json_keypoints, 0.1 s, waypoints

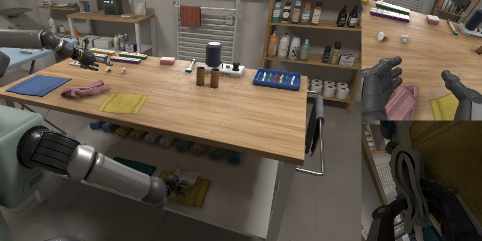R 659 -360 366, 87 -1 -49, -49 0 -87, 10, tips 0 -23 146, 23 3 147, 0 5 147, -23 2 147. L 737 77 976, 81 -20 -55, -10 -97 20, 76, tips 0 48 145, 23 -46 147, 0 -46 147, -23 -46 147. Camera -398 -818 1466, 80 32 -51, 37 -93 -1
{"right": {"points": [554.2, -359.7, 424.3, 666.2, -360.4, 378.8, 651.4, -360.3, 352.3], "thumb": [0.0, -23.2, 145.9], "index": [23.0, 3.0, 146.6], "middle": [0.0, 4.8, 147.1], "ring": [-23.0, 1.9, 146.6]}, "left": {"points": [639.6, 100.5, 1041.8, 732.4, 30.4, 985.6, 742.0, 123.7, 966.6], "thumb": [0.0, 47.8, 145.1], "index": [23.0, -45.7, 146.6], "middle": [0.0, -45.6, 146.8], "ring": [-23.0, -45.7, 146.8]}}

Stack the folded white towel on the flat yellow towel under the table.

{"right": {"points": [538.8, -371.3, 410.5, 646.2, -363.7, 356.5, 635.1, -364.4, 338.4], "thumb": [0.0, -9.1, 141.2], "index": [23.0, -1.3, 144.5], "middle": [0.0, -1.6, 144.5], "ring": [-23.0, -2.4, 144.5]}, "left": {"points": [639.7, 100.1, 1041.9, 732.7, 30.5, 985.6, 741.9, 123.6, 966.6], "thumb": [0.0, 47.5, 145.1], "index": [23.0, -45.4, 146.8], "middle": [0.0, -45.4, 146.8], "ring": [-23.0, -45.4, 146.8]}}
